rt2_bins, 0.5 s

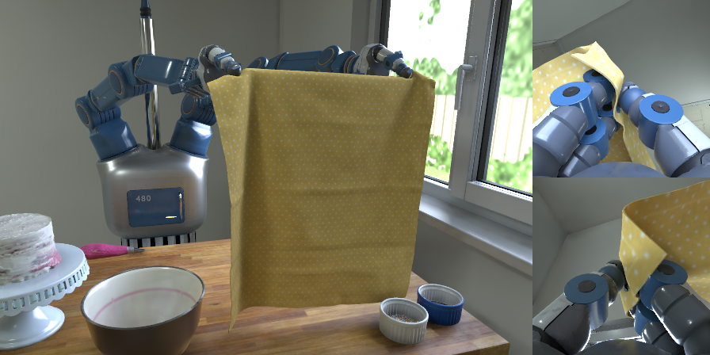R 805 154 492, 98 20 2, -5 34 -94, 0, tips 0 -4 116, 17 10 120, -18 9 120. L 807 478 494, 98 18 -13, 18 -33 93, 0, tips 0 6 116, 16 -9 120, -17 -8 120. Camera 1453 34 469, -94 26 -23, 26 96 1

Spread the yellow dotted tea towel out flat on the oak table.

0 120 128 111 128 128 128 255 128 128 128 128 128 128 128 128 128 120 128 111 128 128 128 255 128 128 128 128 128 128 128 128 128
